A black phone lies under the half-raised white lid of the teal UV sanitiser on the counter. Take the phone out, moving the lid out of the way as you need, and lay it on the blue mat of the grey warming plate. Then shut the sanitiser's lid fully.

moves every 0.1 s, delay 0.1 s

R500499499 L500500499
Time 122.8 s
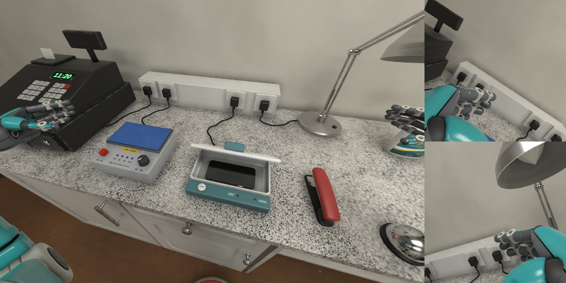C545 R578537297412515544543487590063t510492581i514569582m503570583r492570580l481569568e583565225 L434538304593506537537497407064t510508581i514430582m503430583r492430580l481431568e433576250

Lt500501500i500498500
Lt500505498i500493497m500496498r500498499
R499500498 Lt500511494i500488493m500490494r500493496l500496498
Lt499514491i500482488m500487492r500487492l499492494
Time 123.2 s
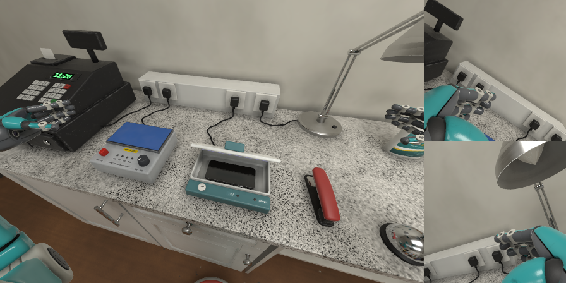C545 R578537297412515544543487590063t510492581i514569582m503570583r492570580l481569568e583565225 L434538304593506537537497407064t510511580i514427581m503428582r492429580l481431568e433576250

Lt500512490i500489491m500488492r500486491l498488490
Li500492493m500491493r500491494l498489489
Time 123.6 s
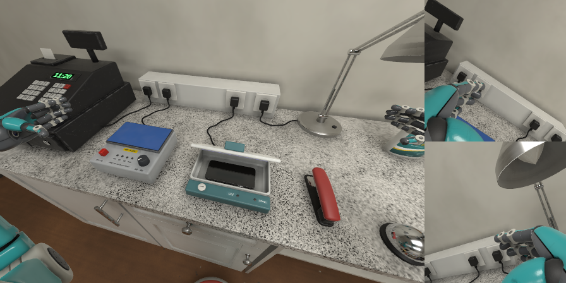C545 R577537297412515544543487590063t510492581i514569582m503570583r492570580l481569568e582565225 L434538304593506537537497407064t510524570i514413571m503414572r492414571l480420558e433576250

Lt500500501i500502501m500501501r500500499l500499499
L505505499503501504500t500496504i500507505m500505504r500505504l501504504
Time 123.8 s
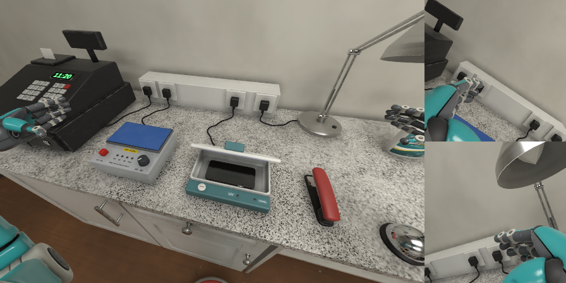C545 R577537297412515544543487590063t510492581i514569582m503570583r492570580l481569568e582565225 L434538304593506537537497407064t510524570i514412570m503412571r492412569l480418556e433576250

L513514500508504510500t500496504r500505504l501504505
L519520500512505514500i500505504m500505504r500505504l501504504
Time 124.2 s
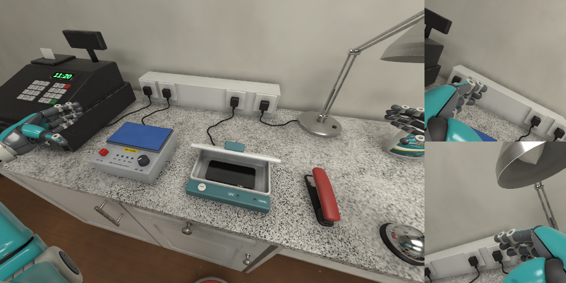C545 R577537297412515544543487590063t510492581i514569582m503570583r492570580l481569568e582565225 L440545305593516533531513406064t510521574i514419575m503418576r492418573l481422561e439580248

L521522500511505515500t500498501
L521521500511504515500t500497502i500501500
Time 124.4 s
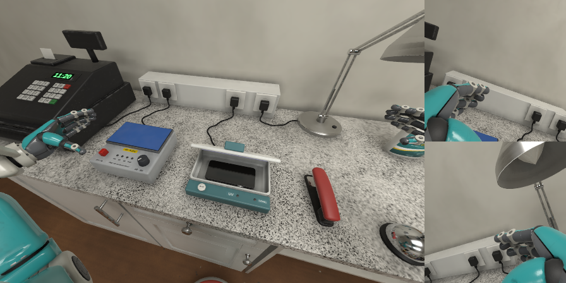C545 R577537297412515544543487590063t510492581i514569582m503570583r492570580l481569568e582565225 L444550305592523531526524406064t510520575i514422577m503421578r492421575l481424562e443582247

L521520500511503515500i500502501m500502500
L522520499511503515500t500489505i500507503m500505501
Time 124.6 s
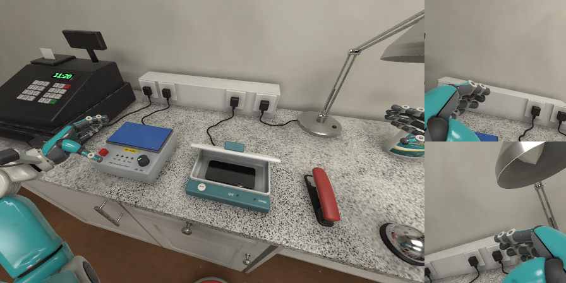C545 R577537297412515544543487590063t510492581i514569582m503570583r492570580l481569568e582565225 L449554305590531531520534408064t510518576i514422577m503421578r492421576l482424562e446584245

L523520499510504515500t500498501i500499500m500501500e513506488
L524519499509503514500t500501500m500498500e505504482
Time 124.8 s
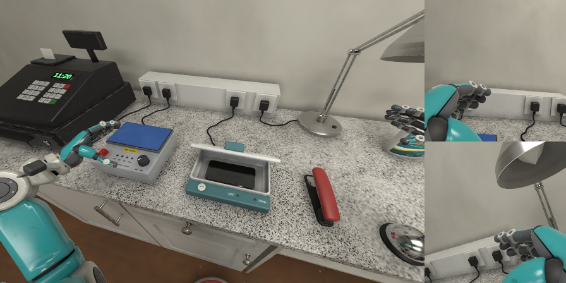C545 R577537297412515544543487590063t510492581i514569582m503570583r492570580l481569568e582565225 L453559305587538532514543411064t510513578i514426579m503424578r492421576l482424562e449586243

L524519498509503514500i500496498e501502479
L525518497509502514500e499500479
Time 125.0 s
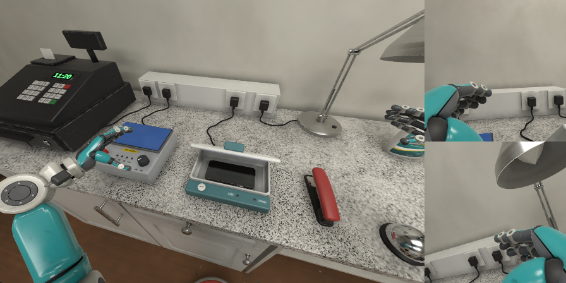C545 R577537297412515544543488590063t510492581i514569582m503570583r492570580l481569568e582565224 L458563305583545533507550414064t510515578i514423578m503422578r492421576l482424562e450586238

L526517498509502513500e497499481
L526516497508502512500e496498483
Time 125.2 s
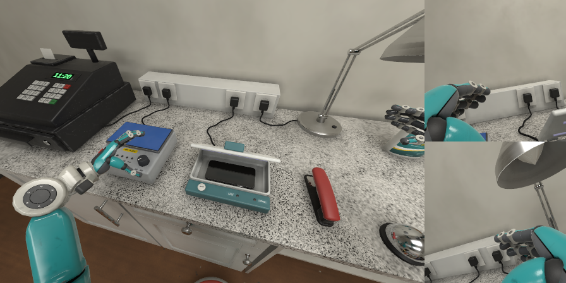C545 R577537297412515544543487590063t510492581i514569582m503570583r492570580l481569568e582565225 L464567305579551535500556417064t510516577i514422577m503422578r492421576l482424562e449586234

L527515497507501512500e495497486
L528513496506501512500e495497488
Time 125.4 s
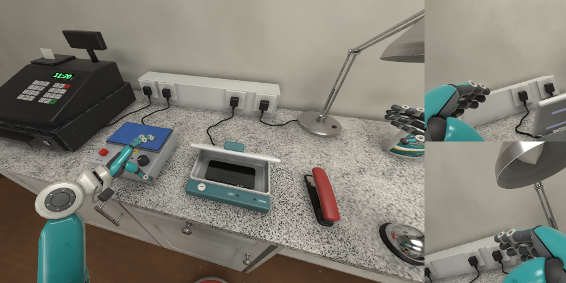C545 R577537297412515544543487590063t510492581i514569582m503570583r492570580l481569568e582565225 L470571305574556537494560420064t510516577i514422577m503422578r492421576l482424562e448585230

L529511494505501511500e499499491
L528509492504500510500e502500492
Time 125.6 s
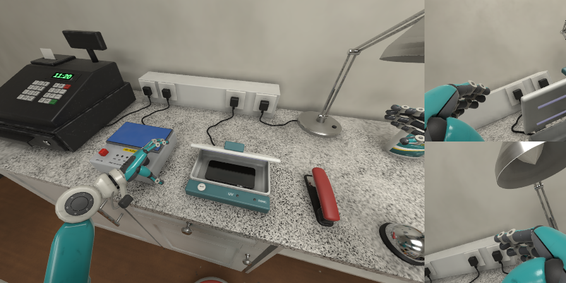C545 R577537297412515544543487590063t510492581i514569582m503570583r492570580l481569568e582565225 L476574304569561539488563423064t510516577i514422577m503422578r492421576l482424562e448585228

L527506491503500508500e504500493
L519502492502500505500e503500496
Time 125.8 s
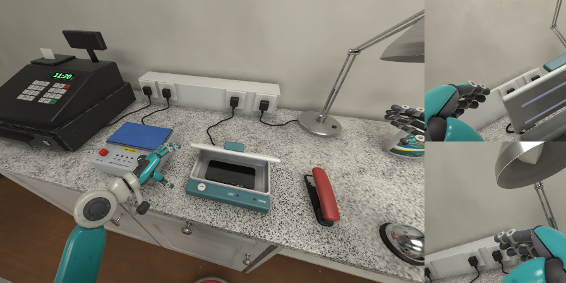C545 R577537297412515544543487590063t510492581i514569582m503570583r492570580l481569568e582565225 L482575303565564541484564425064t510516577i514422577m503422578r492421576l482424562e449585226

L508500496
hold
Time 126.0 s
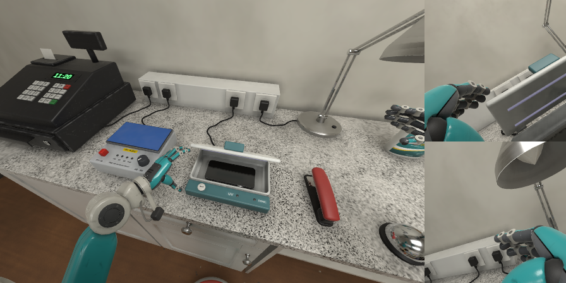C545 R577538297412515544543487590063t510492581i514569582m503570583r492570580l481569568e582565225 L485576301563566541482564426064t510516577i514422577m503422578r492421576l482424562e449585226

hold
R499499499
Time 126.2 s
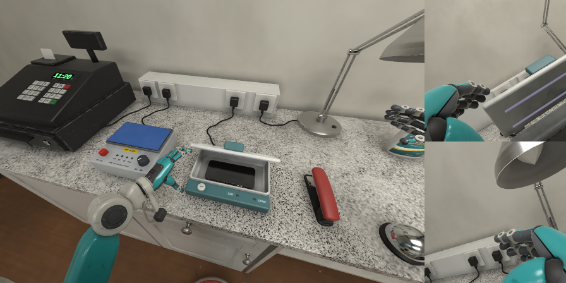C545 R577537297412515544543487590063t510492581i514569582m503570583r492570580l481569568e582565225 L486576301563566541482564425064t510516577i514422577m503422578r492421576l482424562e449585226

hold
hold
L497499498
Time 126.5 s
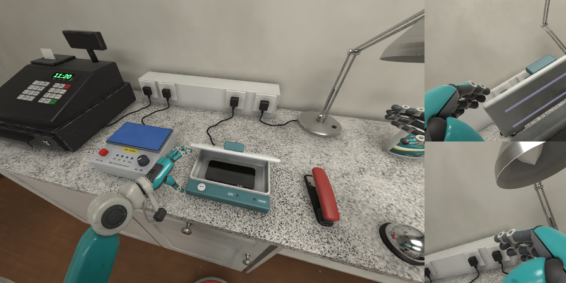C545 R578537297412515544543487590063t510492581i514569582m503570583r492570580l481569568e582565225 L486576301563566541482564425064t510516577i514422577m503422578r492421576l482424562e449585226

hold
hold
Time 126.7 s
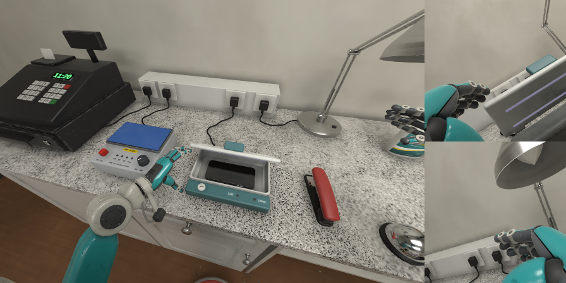C545 R578537297412515544543487590063t510492581i514569582m503570583r492570580l481569568e582565225 L485576301563566541482564425064t510516577i514422577m503422578r492421576l482424562e449585226

L499500499
hold
L501501500t500498501i500503502m500503502r500503502l500502502
L510506503t500494502i500502501m500503501e501501505
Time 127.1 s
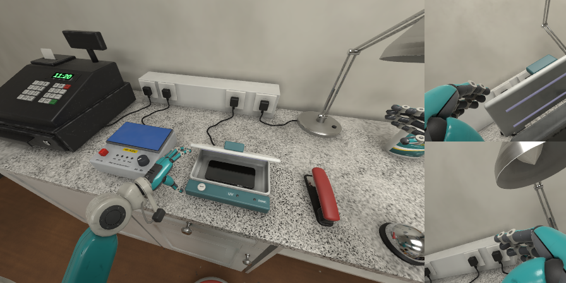C545 R578537297412515544543487590063t510492581i514569582m503570583r492570580l481569568e582565225 L485576301563566541482564425064t510516577i514422577m503422578r492421576l482424562e449585226

L521512507t500483505i500507503m500506501r500506503l500505504e502503510
L529515511501499500500t500497501i500504502m500504502e508505515
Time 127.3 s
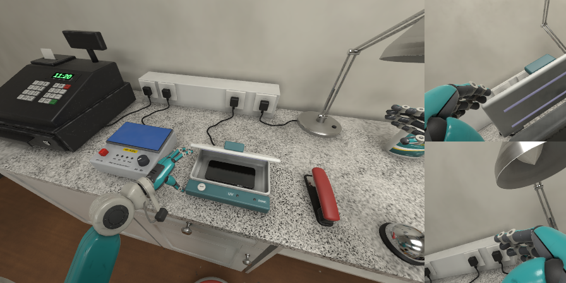C545 R578537297412515544543487590063t510492581i514569582m503570583r492570580l481569568e582565225 L488578302563566541482564425064t510512579i514424578m503424579r492424577l482426564e449585228

L532513515500499501500t500501500i500499500m500500501r500501501l500501501e517507519
L528498520499497505500t500490502i500506502m500503501r500499500e525507528
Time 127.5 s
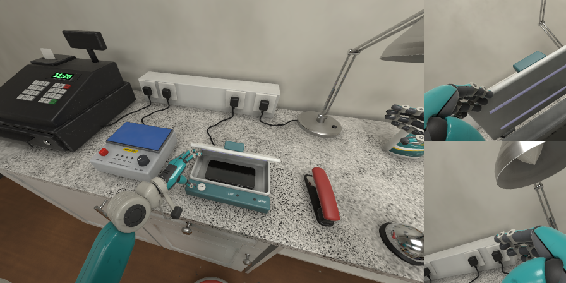C545 R578537297412515544543487590063t510492581i514569582m503570583r492570580l481569568e582565225 L495581305563566542483564426064t510507581i514428580m503427581r492427579l482429566e453587231

L521484525498495508500t500505498i500498499m500497499r500497498l500497498e527504537
L516480526495494509500m500496498e525500542
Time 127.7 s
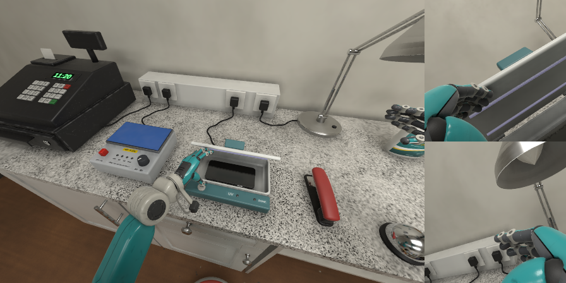C545 R578537297412515544543487590063t510492581i514569582m503570583r492570580l481569568e582565225 L501580310559569543481563424064t510504582i514429580m502429581r492426579l481428565e458588239

L513482524492494510500t500512496i500494498m500492497r500497498l500497498e520495543
L511485522490494510500i500496498m500494497e516491544
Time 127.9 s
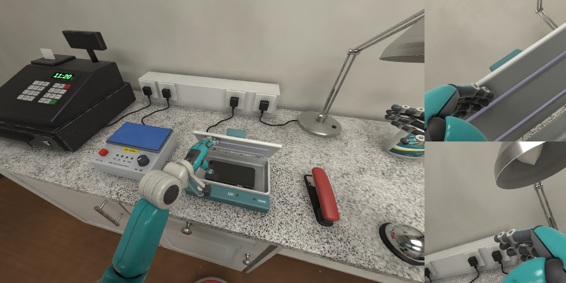C545 R577537297412515544543488590063t510492581i514569582m503570583r492570580l481569568e582565225 L504576315552575542481558421064t510511579i514426579m502426580r492424577l481426564e462587247

L510488520488495510500t500504498i500497498m500494497r500498499l500498498e513487544
L510494516487497511500r500498499e510484540
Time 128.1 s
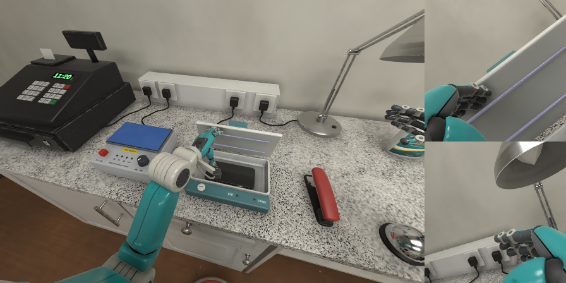C545 R577537297412515544543488590063t510492581i514569582m503570583r492570580l481569568e582565225 L506573320544581538480550416064t510515578i514424578m502422578r492423577l481425563e465584256

L509500510486497511500m501496498e506483533
L509511500486498510500m501498499e500487522
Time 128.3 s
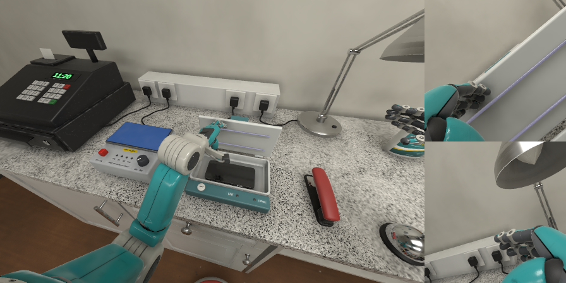C545 R577537297412515544543488590063t510492581i514569582m503570583r492570580l481569568e582565224 L508573323537588530478540411064t510516577i514423577m502420577r492422576l482426564e466581263

L510521491486499510500e497492514
L510526487485499510500m500501500e497493512
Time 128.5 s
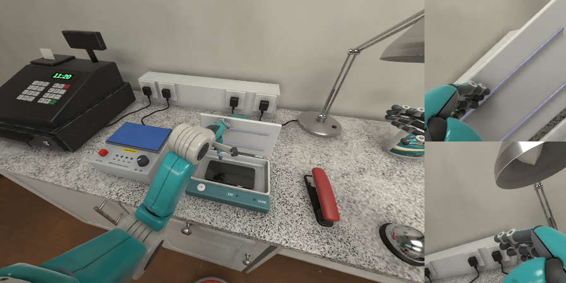C545 R577538297412515544543487590063t510492581i514569582m503570583r492570580l481569568e582565224 L510576322530593521477528407064t510516577i514422577m503419576r492421576l482426564e466579266

L510526487485499510500m500503501e499492512
L509524488487499509500e501492510
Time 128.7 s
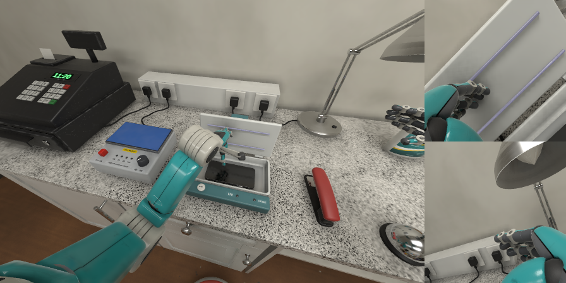C545 R577537297412515544543487590063t510492581i514569582m503570583r492570580l481569568e582565224 L513582319522597511476516404064t510516577i514422577m503419576r492421576l482426563e465578268

L507519490489499507500m499502501e503494508
L503510494l499498498e503496505
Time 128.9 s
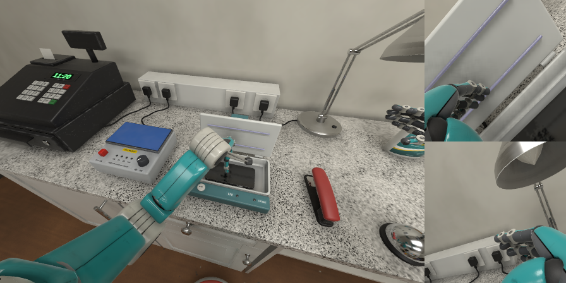C545 R577537297412515544543487590063t510492581i514569582m503570583r492570580l481569568e582565224 L515587317516599502476506403064t510516577i514422577m503421577r492421576l482425563e466577270

L500503497498500501500
hold
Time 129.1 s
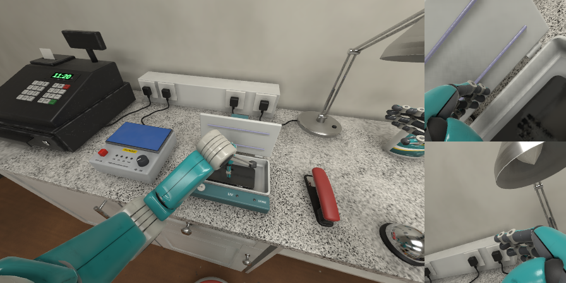C545 R577537297412515544543488590063t510492581i514569582m503570583r492570580l481569568e582565224 L515589316514599499477502403064t510516577i514422577m502422577r492421576l482425563e466576270

Ll500499499
L499502499
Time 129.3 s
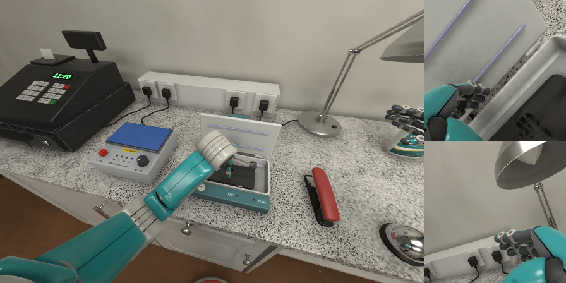C545 R577537297412515544543487590063t510492581i514569582m503570583r492570580l481569568e582565224 L515589316514599499477502403064t510516577i514422577m502422578r492421576l481425563e466576270

L499512500500501500500e496500501
L499521500e492500500
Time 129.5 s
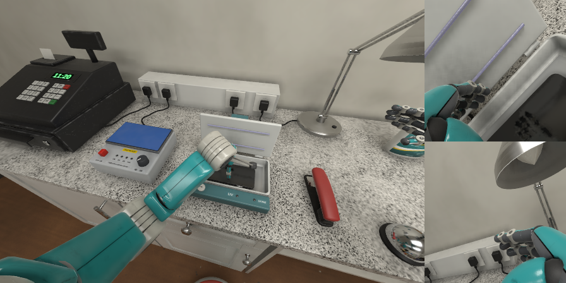C545 R577537297412514544543487590063t510492581i514569582m503570583r492570580l481569568e582565224 L515591316514599498476502403064t510516577i514422577m502422578r492421576l482426563e465577270

L498524499e494502498
L498522499
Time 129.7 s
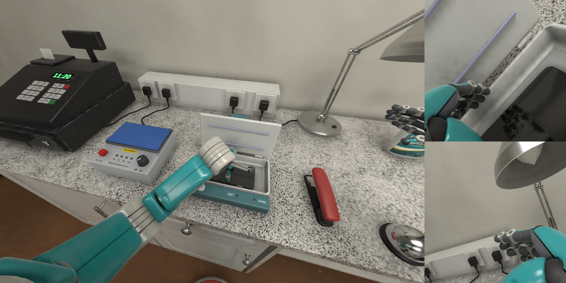C545 R577537297412515544543487590063t510492581i514569582m503570583r492570580l481569568e582565224 L515596316514599498476502403064t510516577i514422577m502422578r492421576l482426563e463577269

L498517499
L499512499
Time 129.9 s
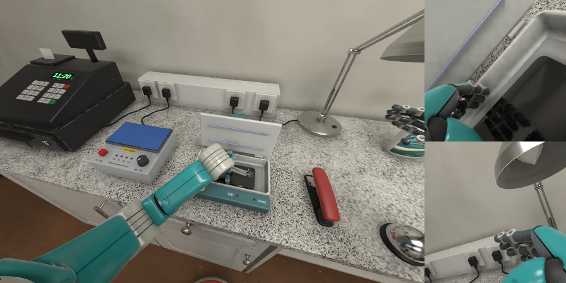C545 R577537297412515544543487590063t510492581i514569582m503570583r492570580l481569568e582565224 L515600316514599498476502403064t510516577i514422577m502422578r492421576l482426563e463578268

hold
L499501499t500495503i500506504m500506504r500508504l500506504
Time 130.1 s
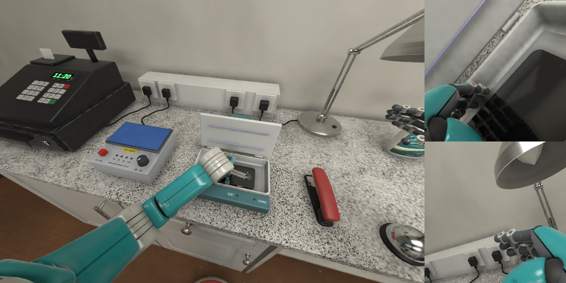C545 R577537297412515544543487590063t510492581i514569582m503570583r492570580l481569568e582565224 L515602316514599498476502403064t510516577i514422577m502422577r492421576l482426563e463578268

L499500498t500488505i500511506m500511505r500512505l500508506
L498500497i500511505m501512505
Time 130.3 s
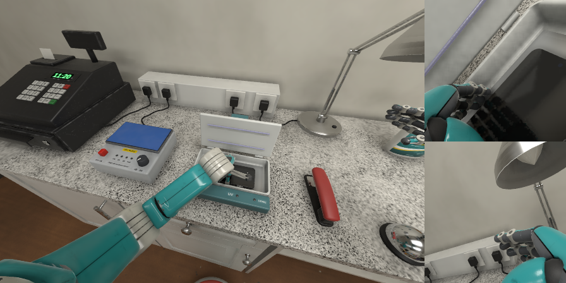C545 R577537297412515544543487590063t510492581i514569582m503570583r492570580l481569568e582565224 L515601316514599499476502403064t510513579i514427580m502422579r492426578l482431568e463578268

L498501497499500500500t500493502i500504502m501506502r500507502
Lt500489503i500506502m500506502
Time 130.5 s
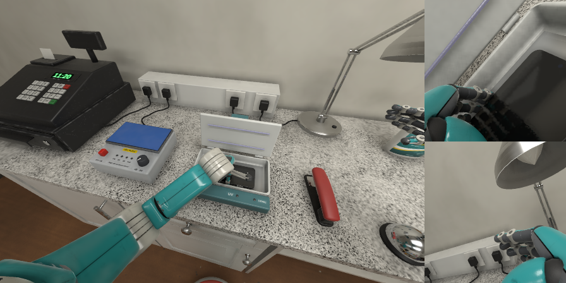C545 R577537297412515544543488590063t510492581i514569582m503570583r492570580l481569568e582565224 L515601316514599499476502403064t510511580i514428581m503424580r492429579l482434569e463578268

Lt500483503i499511503m500508502r500504501
Lt500483503
Lt500483503i500512503m500509502r500505501
